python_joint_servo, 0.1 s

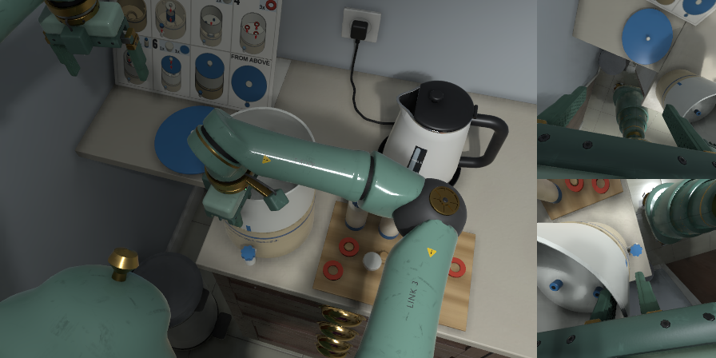R joints 94 20 -77 107 -134 128 -34, 403 -43 195, 1 0 -100, -97 25 -1, 26. L joints 122 23 -96 59 159 -134 88, 560 190 352, 0 0 -100, 0 -100 0, 110. Torso joints 362. Camera 60 -184 919, 49 12 -86, 14 -99 -6
right.servo_j([1.649, 0.350, -1.348, 1.872, -2.335, 2.239, -0.598])
right.gripper.move(0.026)
left.servo_j([2.135, 0.395, -1.681, 1.028, 2.778, -2.347, 1.530])
left.gripper.move(0.110)
torso.move(0.362)

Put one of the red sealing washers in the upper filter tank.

right.servo_j([1.685, 0.344, -1.333, 1.859, -2.314, 2.267, -0.583])
left.servo_j([2.135, 0.396, -1.681, 1.030, 2.778, -2.346, 1.530])
